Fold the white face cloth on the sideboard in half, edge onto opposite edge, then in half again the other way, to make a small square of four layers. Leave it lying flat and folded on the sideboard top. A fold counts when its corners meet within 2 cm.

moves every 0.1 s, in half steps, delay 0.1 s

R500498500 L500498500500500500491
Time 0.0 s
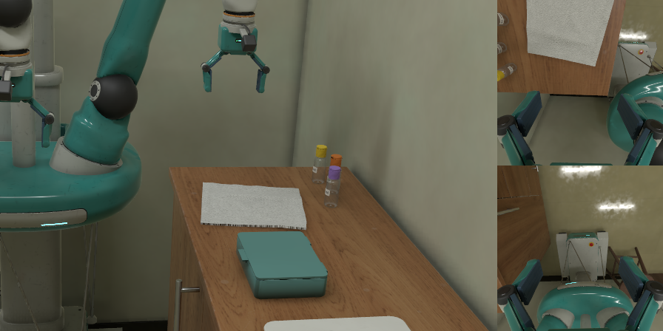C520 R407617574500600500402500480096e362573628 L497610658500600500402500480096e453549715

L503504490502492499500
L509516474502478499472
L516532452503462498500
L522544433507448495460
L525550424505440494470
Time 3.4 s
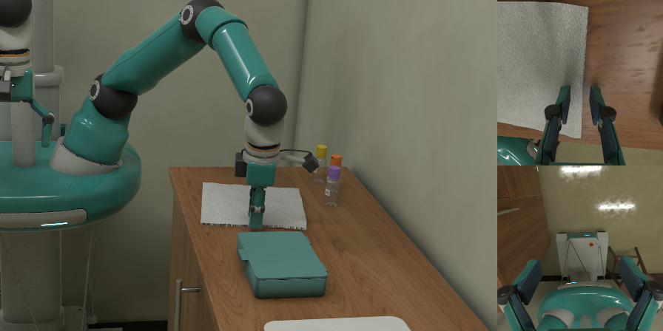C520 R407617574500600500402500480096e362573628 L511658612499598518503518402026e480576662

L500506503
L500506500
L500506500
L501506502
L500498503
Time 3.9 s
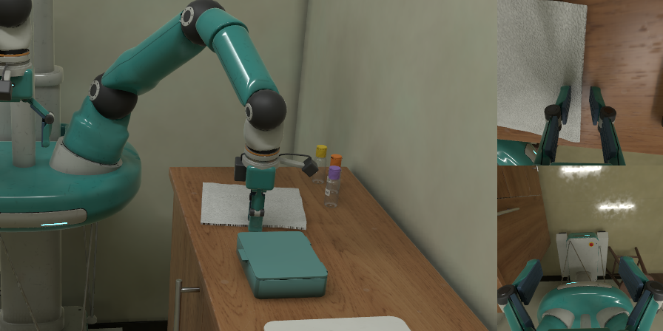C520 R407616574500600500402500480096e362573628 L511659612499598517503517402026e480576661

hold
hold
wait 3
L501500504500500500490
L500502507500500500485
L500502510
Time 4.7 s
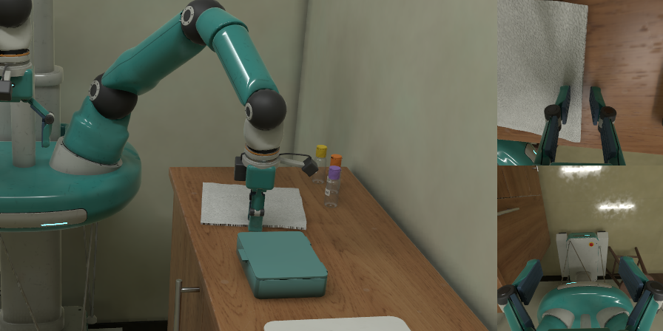C520 R407617574500600500402500480096e362573628 L511659612499599517503517402023e480576662

L500502510498500501483
L500498510487500499500
L500496510477500499500
L501496512473500499500
L500496510473500499500
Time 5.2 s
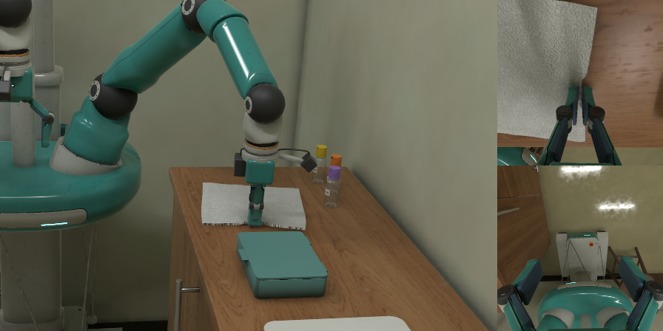C520 R407616574500600500402500480096e362573628 L511659615500600503503503400004e480570670

L500496507482500498500
L501496504490500500500
L501488504487500499500
L500478510480500499500
L500470517477500499500
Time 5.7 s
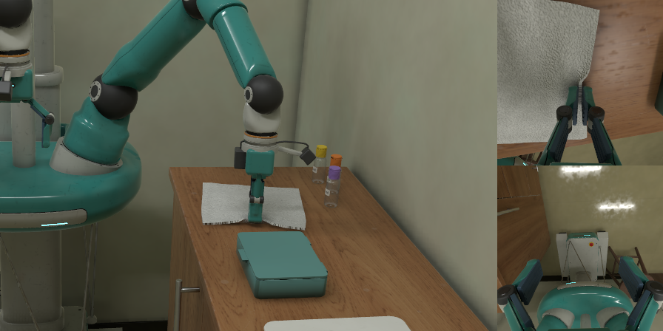C520 R407617574500600500402500480096e362573628 L511657617501599487503487401004e478564679

L499472520480500499500
L500482510
L500492503497500500495
L500498500
hold
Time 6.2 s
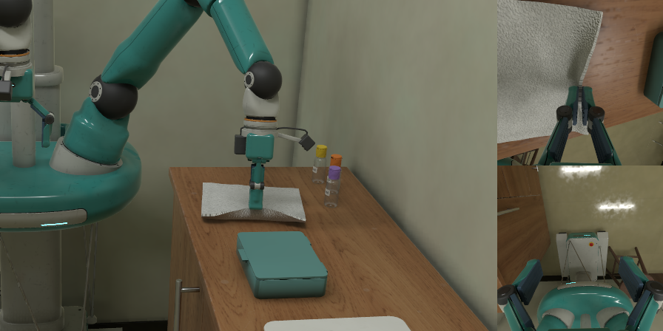C520 R407617574500600500402500480096e362573628 L511653619501597478503478403003e476561685

hold
hold
L498488518497500502500
L498480536492500503500
L499484552491500501500
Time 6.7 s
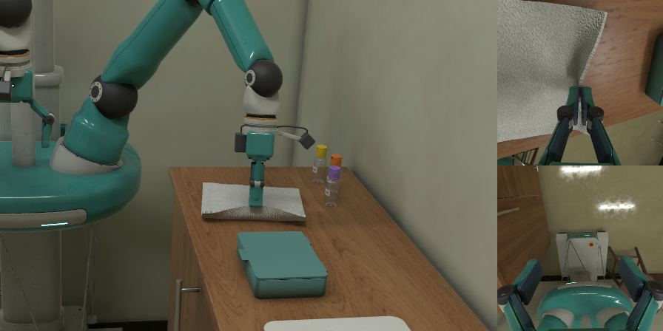C520 R407617574500600500402500480096e362573628 L511651623500597475503475403003e474559688

L499496562
L499506569
L499512576503500500500
L500512580504500499500
L500512583504500499500
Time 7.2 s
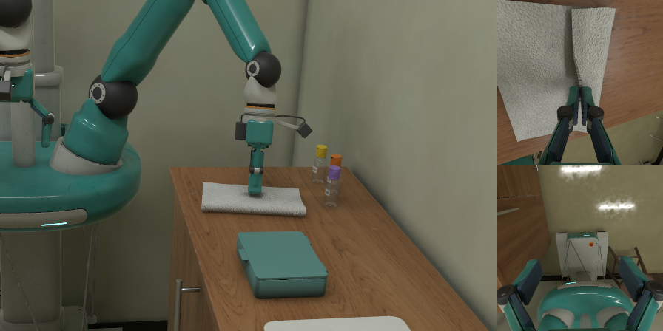C520 R407617574500600500402500480096e362573628 L511653642500597474503474403003e469555699

L498508582506500501500
L499504576506500501500
L500502559506500501500
L499502540506500501500
L498500521504500499500
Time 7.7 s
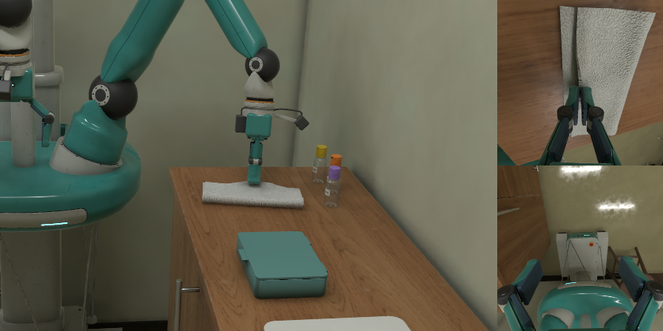C520 R407616574500600500402500480096e362573628 L511655660500598478504478402003e465553704

hold
hold
hold
hold
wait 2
L501498512
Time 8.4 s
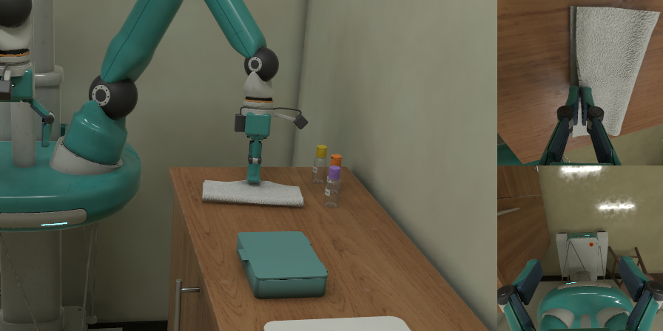C520 R407616574500600500402500480096e362573628 L510655661500598479504479402003e465552705

L501498519500500500517
L499496513
L499498506
hold
hold
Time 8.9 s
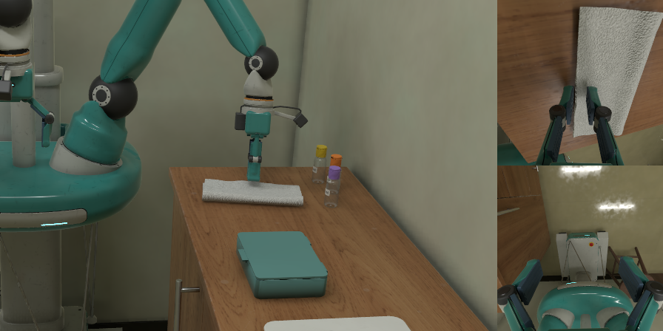C520 R407617574500600500402500480096e362573628 L511655663500598479504479402020e464552705

hold
L498496501
L498486501502504499500
L494474502503514498504
L482466498509536491500
L470464492514560485507
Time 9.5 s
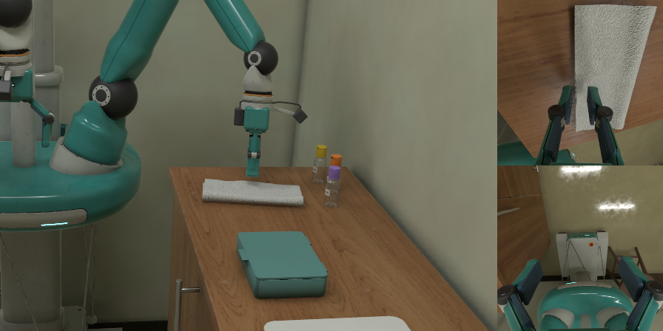C520 R407616574500600500402500480096e362573628 L509651663500598483489483402022e461551707

L461470486517570483500
L457480481517572483500
L455490478517572483503
L452496477517570483500
L454502476517570483500
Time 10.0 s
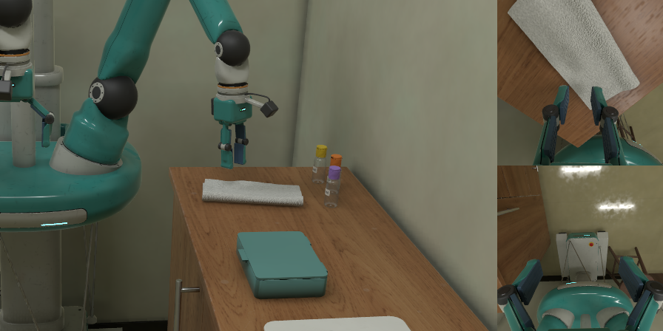C520 R407617574500600500402500480096e362573628 L497647658511599496428505431030e456549710

L456506475516570484500
L458516478517570486500
L462522480517568486500
L475524486512556486500
L487520492509540491500
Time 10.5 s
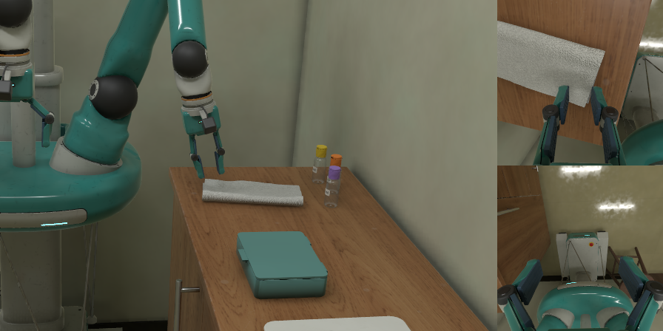C520 R407617574500600500402500480096e362573628 L486652652525597501404525489030e459550706

L494512499505520497500
L498502501502506499500
hold
L500496500
L500500500
L498510501498498501500
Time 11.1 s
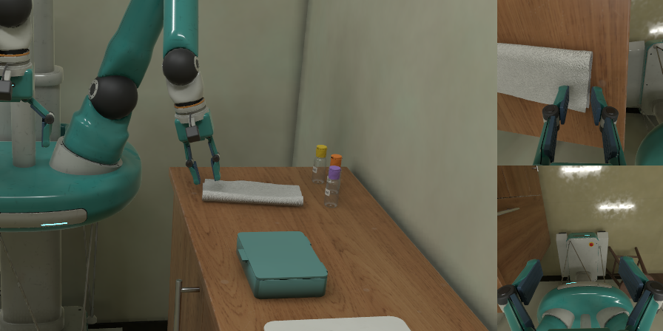C520 R407616574500600500402500480096e362573628 L486653652527596501404527499030e460550705

L496520505498496504500
L498522504
L498518501500498503500
L498512501500500503500
L500508500
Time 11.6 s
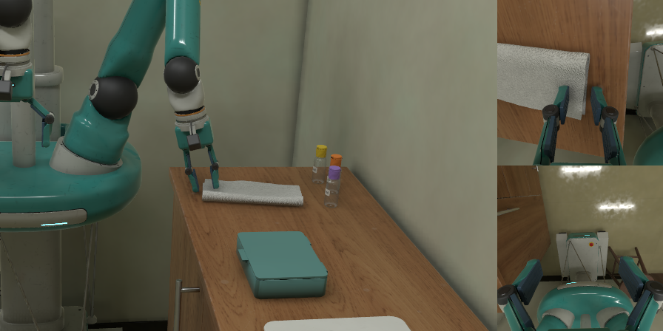C520 R407617574500600500402500480096e362573628 L485659652524597500403524496030e461551702

hold
L501504502500500500496
hold
L503504500500500500490
L506504501
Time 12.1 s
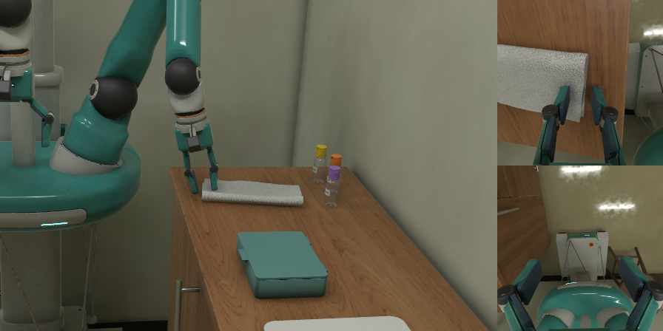C520 R407616574500600500402500480096e362573628 L485659652523597500403523496026e462551701

L508506501500500497490
L511504502500500497490
L511504502500500500492
L507500503499500506500
L507498503499500513500
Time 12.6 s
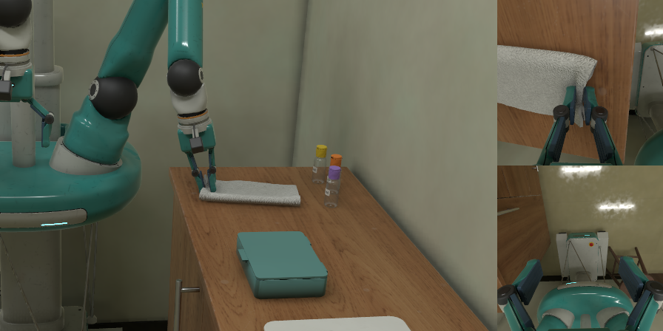C520 R407617574500600500402500480096e362573628 L487659652523597500403523496009e462551701

L511496502500500522500
L511494502499500527500
L507494500498500518500
L503494500499500508500
L508486501500500517500
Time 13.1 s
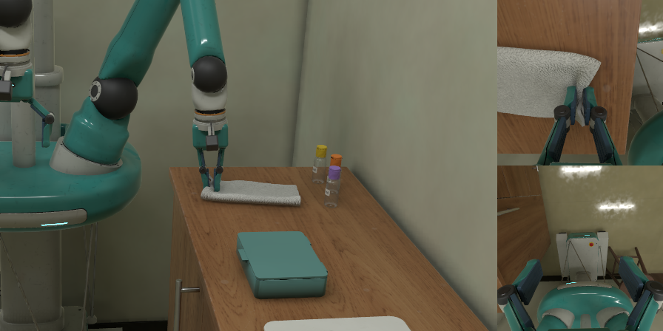C520 R407616574500600500402500480096e362573628 L489658652506600499400506496008e463552701

L518476502500500532500
L528470502499500537500
L530470501498500536500
L520480501498502521500
L507492500500502507500
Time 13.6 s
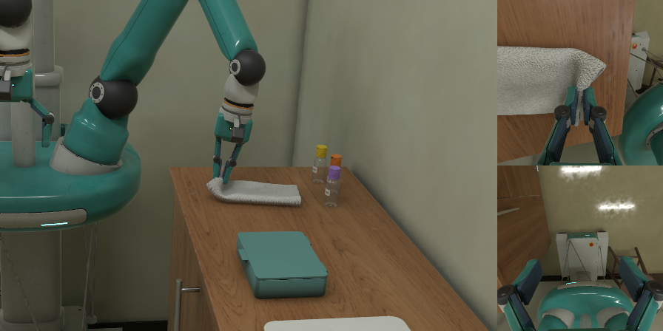C520 R407616574500600500402500480096e362573628 L495652652479598498402479496008e469554698

hold
hold
hold
hold
L521486502498500511500
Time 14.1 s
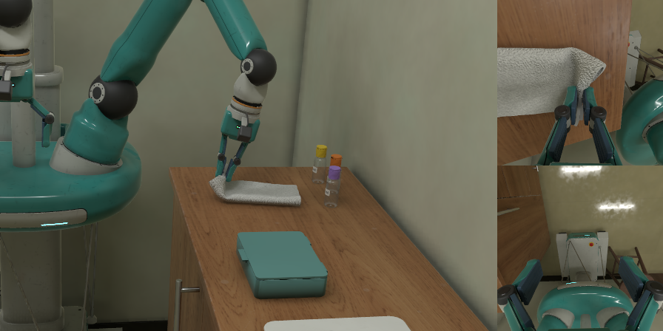C520 R407616574500600500402500480096e362573628 L495652652477597499403477497008e469555698

L547476504499500523500
L568480503500500522500
L580488503500500514500
L583500503500500503500
L584512505500500490500
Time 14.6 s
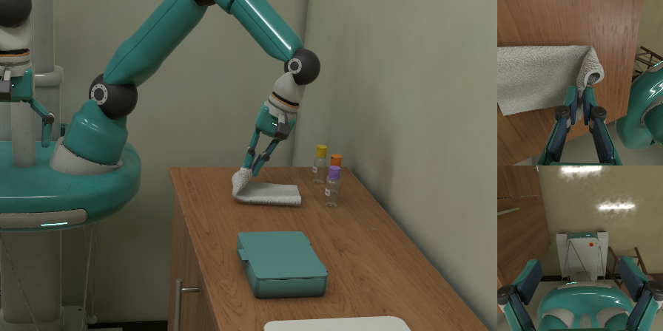C520 R407617574500600500402500480096e362573628 L514648653464593498407464497007e481563692

L578518504500500483500
L570518502501500480500
L554512501500500483500
L537508504501500487500
L519502503
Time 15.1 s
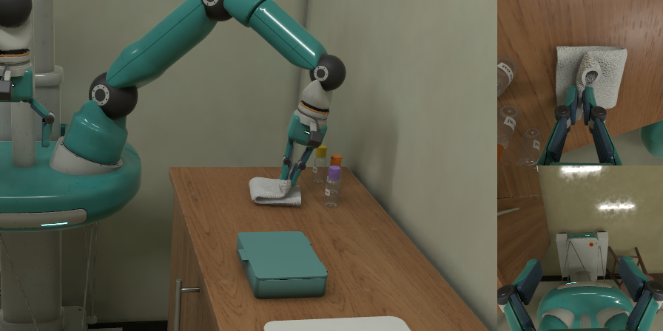C520 R407617574500600500402500480096e362573628 L530653653477597499403477497007e487569689

L506500501499500496500
L500498500
hold
L500498500500498500512
L500498500
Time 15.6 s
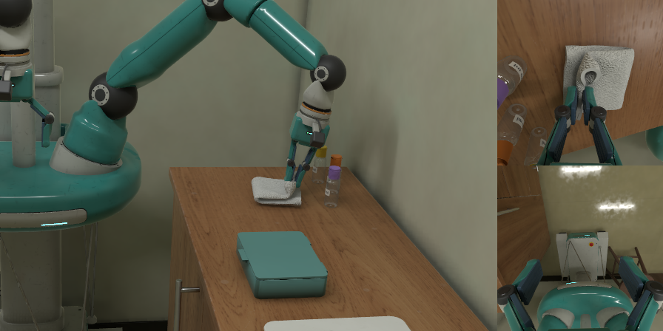C520 R407617574500600500402500480096e362573628 L531653653479598499402479497007e487569689

L498498501500500500500
hold
L501494502
L503484500500500497500
L502472496501500492500
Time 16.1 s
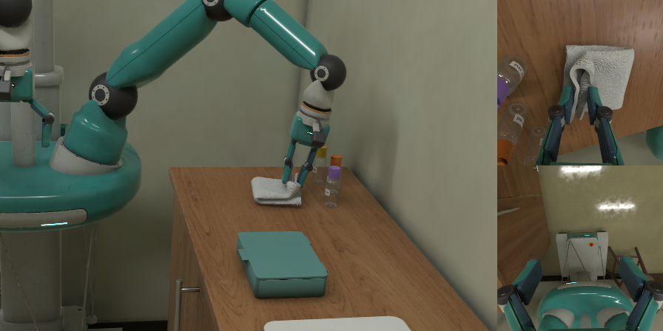C520 R407617574500600500402500480096e362573628 L531652654480598499402480497020e486568690

L501460484500500486500
L499456471500500483500
L492476461500500483500
L489502456500500483500
L491526467500500486500
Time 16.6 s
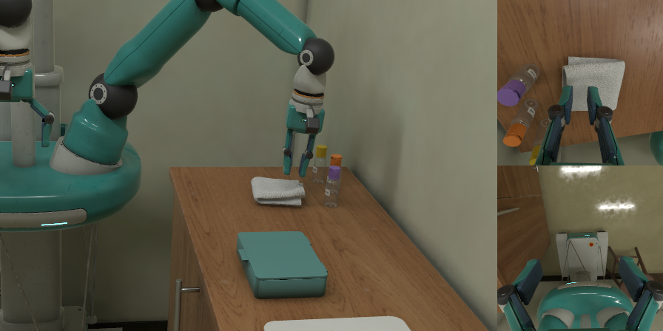C520 R407617574500600500402500480096e362573628 L530646645495600499400495496020e481563689

L496538483500500490500
L498538494
L499530498
L500522503
L500514503
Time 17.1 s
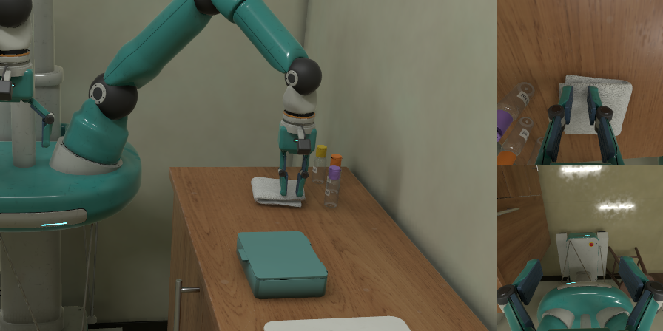C520 R407617574500600500402500480096e362573628 L530655643499600500400499496020e482565687

hold
L500500500
hold
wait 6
L500478503500500500511
L500454507500500500533
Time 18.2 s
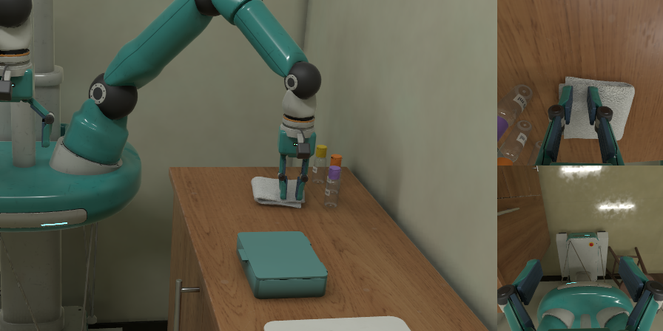C520 R407617574500600500402500480096e362573628 L530656643499600500400499496020e482565687

L499430520
L500416534500500500540
L501414550
L501424558
L501444553
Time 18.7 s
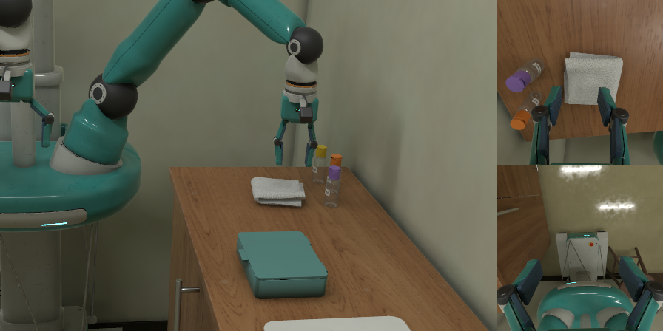C520 R407617574500600500402500480096e362573628 L530636651500600499400500496060e474558695

L500462542
L500480524
hold
hold
hold
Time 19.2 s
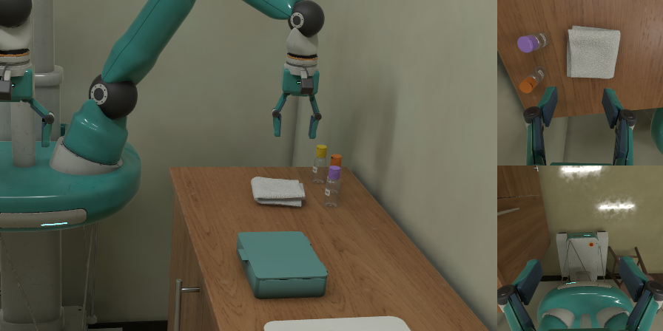C520 R407617574500600500402500480096e362573628 L530629659500600499400500496060e472556698

hold
hold
hold
hold
hold
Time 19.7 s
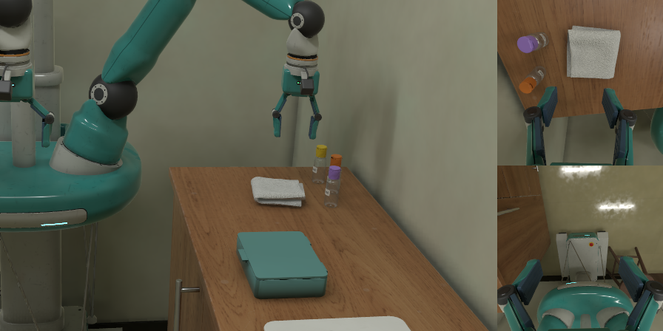C520 R407617574500600500402500480096e362573628 L530629659500600500400500496060e472556698

hold
hold
hold
hold
hold
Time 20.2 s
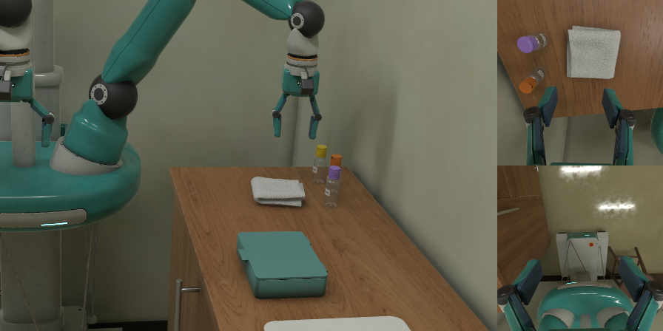C520 R407616574500600500402500480096e362573628 L530629659500600500400500496060e472556698

done
